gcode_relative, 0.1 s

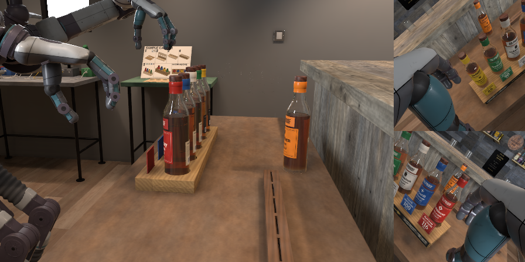R 539 -520 198, 33 8 -94, 91 24 34, 60, tips 21 18 153, 30 98 155, 6 98 155. L 600 41 314, 0 1 -100, -94 34 0, 90, tips 21 -3 153, 30 -113 155, 6 -113 154. Camera 765 -1247 335, -1 97 -25, 100 1 0

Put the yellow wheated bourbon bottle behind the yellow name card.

M2
